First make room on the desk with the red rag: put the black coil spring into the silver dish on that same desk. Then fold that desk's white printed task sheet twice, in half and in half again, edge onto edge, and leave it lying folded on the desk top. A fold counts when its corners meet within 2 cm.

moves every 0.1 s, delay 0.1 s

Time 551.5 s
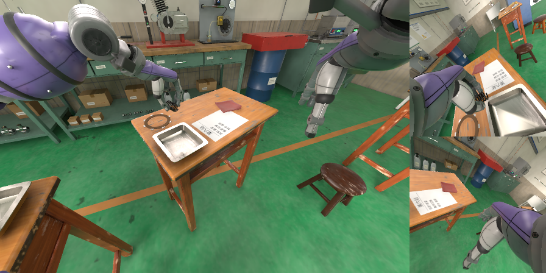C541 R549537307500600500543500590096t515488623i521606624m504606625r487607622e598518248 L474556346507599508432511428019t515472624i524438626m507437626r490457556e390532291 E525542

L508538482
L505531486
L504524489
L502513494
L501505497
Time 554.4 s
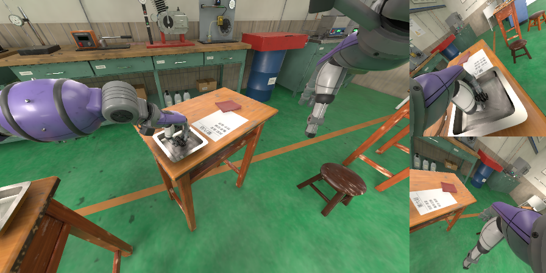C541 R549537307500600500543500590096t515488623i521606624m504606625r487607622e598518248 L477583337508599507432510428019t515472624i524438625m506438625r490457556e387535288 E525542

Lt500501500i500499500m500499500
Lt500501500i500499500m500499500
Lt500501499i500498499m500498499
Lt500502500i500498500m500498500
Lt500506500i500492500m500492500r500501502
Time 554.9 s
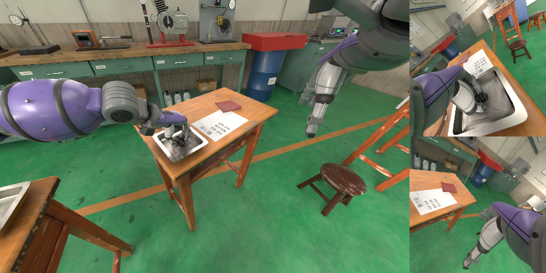C541 R549537307500600500543500590096t515488623i521606624m504606625r487607622e598518248 L477583337508599507432510428024t515475624i524436625m507435625r490457556e387535288 E525542

Li500492500m500492500r500501505
Lt500503500r500501505
Lr500501506
Lr500501505
Lr500501504
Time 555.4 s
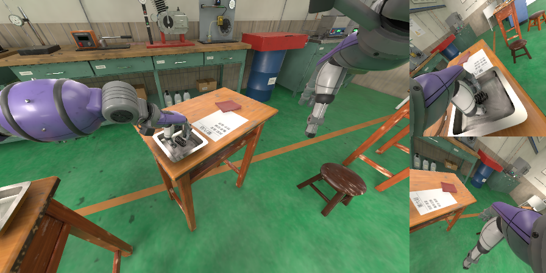C541 R549537307500600500543500590096t515488623i521606624m504606625r487607622e598518248 L477583337508599507432510428037t515480624i524427625m507427625r490459563e387535288 E525542

hold
hold
L500486500t500503500i500497500m500497500r500500501
L501472501
L507463505500503500500i500497500
L514464512500506501500
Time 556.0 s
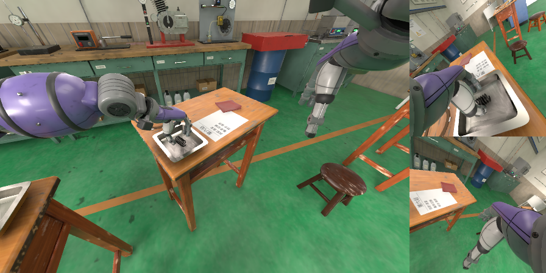C541 R549537307500600500543500590096t515488623i521606624m504606625r487607622e598518248 L477577338508599507432510428042t515482624i524425625m507425625r490460566e387534288 E525542

L525475523499511502500
L533489530499516502500
L537498534499518502500
L538500535499517502500e546507535
L538501534500517503500e548504531
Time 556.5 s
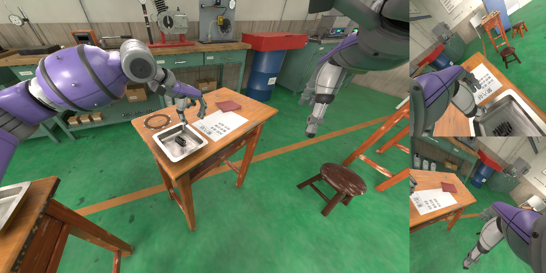C541 R549537307500600500543500590096t515488623i521606624m504606625r487607622e598518248 L491567350506600504417507444043t515483624i524424625m507424625r490460566e402539303 E525542

L537501534500517503500e550502527
L537502535500517502500
L537502535500516502500
L534506531500515502500
L529511526500513502500
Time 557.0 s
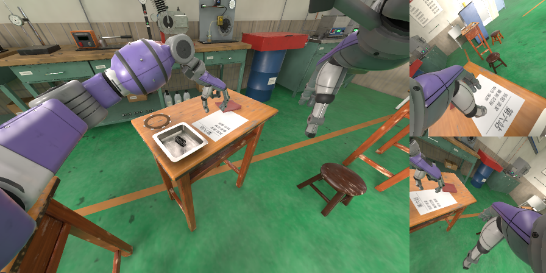C541 R549537307500600500543500590096t515488623i521606624m504606625r487607622e598518248 L510568367502600501404502472044t515483624i524424625m507424625r490460566e430539317 E525542

L516518516501508501500
L505520507
L500515502
hold
hold
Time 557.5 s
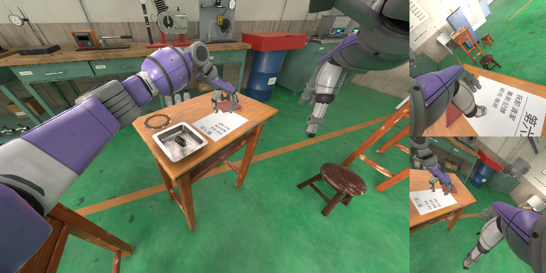C541 R549537307500600500543500590096t515488623i521606624m504606625r487607622e598518248 L518575374501600500401501485044t515483624i524424625m507424625r490460566e446541320 E525542

hold
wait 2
Lt500501500i499499500
Lt500507501i498491502m499509497
Lt500517501i495481501m498525480
Lt501524499i495479499m499531460
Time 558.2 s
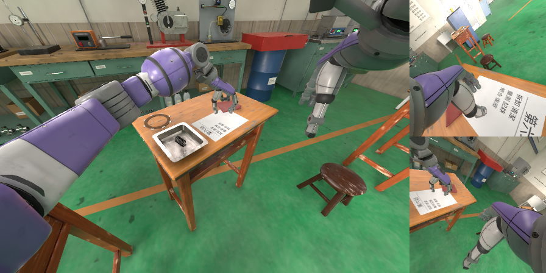C541 R549537307500600500543500590096t515488623i521606624m504606625r487607622e598518248 L518575374501600501401501484046t515484625i523421626m506426624r490460566e445541320 E525542

Lt501522498i494481497m501521460
Lm501507475
Lm501500488
Lm500499494
Lt500501500
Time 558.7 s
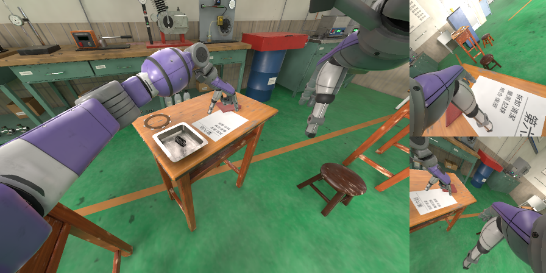C541 R549537307500600500543500590096t515488623i521606624m504606625r487607622e598518248 L518575374501600501401501484071t515511623i516395624m506457578r490460566e445541320 E525542

Lm500500499
hold
L500502500t499495502i499510502
L500506500t499493502
L500509500t500495501i500507501
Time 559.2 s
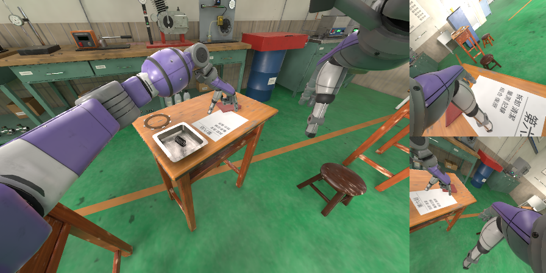C541 R549537307500600500543500590096t515488623i521606624m504606625r487607622e598518248 L518576374501600501401501484066t515510624i515400625m506456575r490460566e445541320 E525542

L500511500499500500500t500495500
L500512500t500496500
L500512500t500497501i500504501m500500499
L500510500t500490502i500511501m500500497r500500497
L500509500t500499500i500499500m500501500r500501500
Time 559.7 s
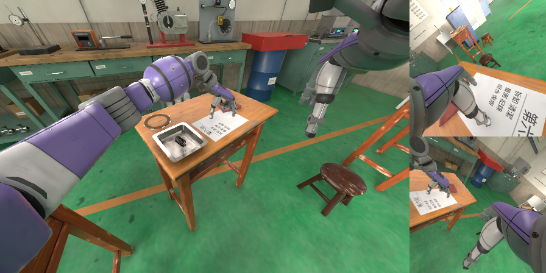C541 R549537307500600500543500590096t515488623i521606624m504606625r487607622e598518248 L518581374501600500401501484056t515503625i515407626m506456574r490460566e445544319 E525542

L500508500i500495499m500500501r500500501
L500506500
L500503500t500502499
hold
hold
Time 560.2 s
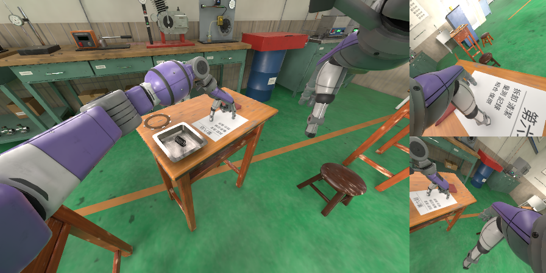C541 R549537307500600500543500590096t515488623i521606624m504606625r487607622e598518248 L518584374501600500401501484056t515502625i515404625m506456574r490460566e445546319 E525542

hold
L500501500
L500502500
L500504500
L500505500
L500505500
L500505500
